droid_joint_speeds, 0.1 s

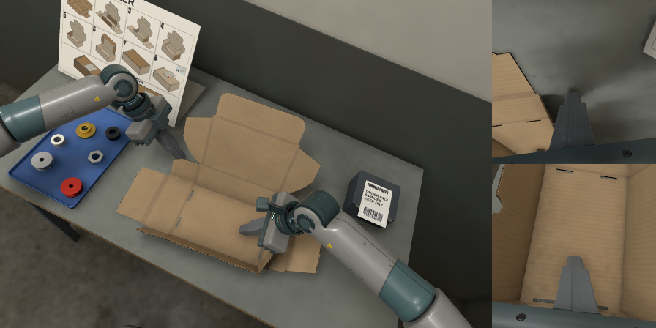R joints 68 57 -80 114 -92 64 -30, 539 -211 19, 5 43 -90, 99 -12 0, 0. L joints 69 21 -70 70 -86 75 -55, 701 14 23, -8 -53 -85, 99 -13 -1, 0. Torso joints 655. Camera 266 -156 806, 51 -2 -86, 20 -97 14

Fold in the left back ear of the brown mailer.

[0.00, 0.00, 0.00, 0.00, 0.00, 0.00, 0.00, 1.00, -0.07, 0.15, -0.03, 0.45, -0.07, -0.07, 0.30, 1.00, 0.000]
